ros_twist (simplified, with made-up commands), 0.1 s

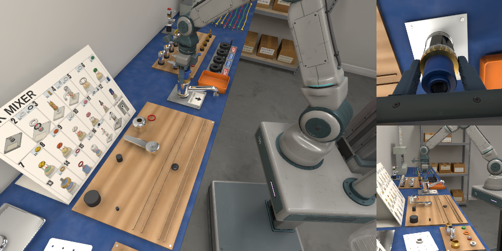R 475 -321 102, 1 0 -100, -36 -93 0, 53. Camera 499 431 641, -6 -66 -75, -100 -1 9

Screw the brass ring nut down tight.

twist: {linear: {x: 0.000, y: 0.002, z: -0.002}, angular: {x: 0.08, y: -0.02, z: -2.14}}
gripper: {position: 0.050}
